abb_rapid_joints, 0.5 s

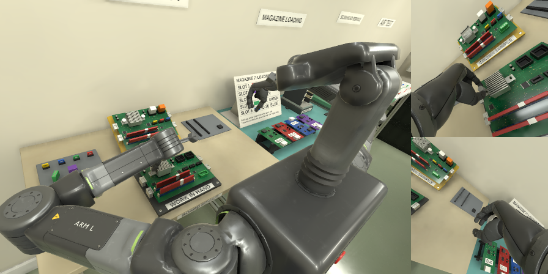R joints 123 78 -92 122 84 -83 44, 412 -330 251, 0 0 -100, 100 0 0, 15, tips 15 32 125, 24 61 126, 6 62 125, -10 41 66, -22 39 59. L joints 76 38 -77 126 41 -95 81, 443 99 84, 5 0 -100, -100 0 -5, 2, tips 15 -35 124, 16 -58 125, 7 -45 63, -10 -42 56, -22 -42 51. Torso joints 271. Camera -52 347 638, 58 -56 -59, -59 -79 16
T_ROB_R: MoveAbsJ [122.6,78.3,-91.6,122.4,83.8,-83.3,44.3], vmax, fine, tool0;
T_ROB_R: g_MoveTo 14.6;
T_ROB_R: Set_thumb [15.2,31.9,124.7];
T_ROB_R: Set_index [23.6,61.2,125.7];
T_ROB_R: Set_middle [6.3,61.6,125.1];
T_ROB_R: Set_ring [-10.1,40.6,65.5];
T_ROB_R: Set_little [-21.6,39.4,59.4];
T_ROB_L: MoveAbsJ [76.5,38.4,-76.8,126.3,40.7,-94.8,80.6], vmax, fine, tool0;
T_ROB_L: g_MoveTo 1.9;
T_ROB_L: Set_thumb [14.9,-34.6,124.1];
T_ROB_L: Set_index [15.8,-58.0,125.1];
T_ROB_L: Set_middle [6.6,-45.0,62.9];
T_ROB_L: Set_ring [-10.4,-42.3,55.9];
T_ROB_L: Set_little [-22.1,-42.1,50.9];
Set_torso [270.7];

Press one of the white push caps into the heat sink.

T_ROB_R: Set_thumb [15.2,31.3,124.7];
T_ROB_R: Set_index [24.3,61.0,125.7];
T_ROB_R: Set_middle [6.3,61.8,125.1];
T_ROB_R: Set_ring [-10.1,40.6,65.1];
T_ROB_R: Set_little [-21.1,39.0,59.5];
T_ROB_L: MoveAbsJ [76.1,38.6,-76.9,126.3,40.4,-94.4,80.5], vmax, fine, tool0;
T_ROB_L: g_MoveTo 0.5;
T_ROB_L: Set_thumb [15.9,-43.6,120.8];
T_ROB_L: Set_index [17.0,-49.2,122.0];
T_ROB_L: Set_middle [6.6,-45.1,63.3];
T_ROB_L: Set_ring [-10.6,-42.6,55.8];
T_ROB_L: Set_little [-21.4,-41.3,51.6];
